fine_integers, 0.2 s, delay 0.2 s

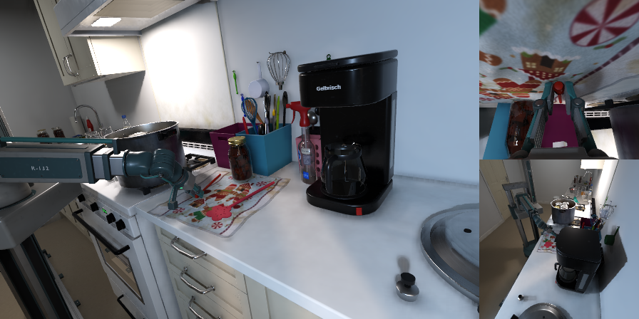R 598 145 22, 24 60 -77, -93 37 0, 16. Camera 774 -732 420, 0 95 -32, 99 -5 -15
59825,14472,2242,-14070,20866,5125,1569

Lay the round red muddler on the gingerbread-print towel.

59813,14457,2213,-14103,20924,5077,3784
